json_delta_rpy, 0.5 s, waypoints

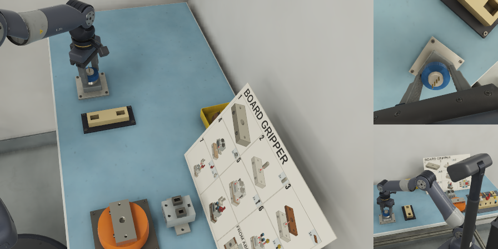R 601 177 60, 0 0 -100, -91 -40 0, 56. Camera 139 -646 892, 50 42 -76, 70 -71 7

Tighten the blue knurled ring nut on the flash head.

{"arm": {"position": {"x": -0.5, "y": -0.2, "z": -0.2}, "rotation": {"roll": -0.1, "pitch": 0.0, "yaw": -15.9}, "grip": 0.39}}
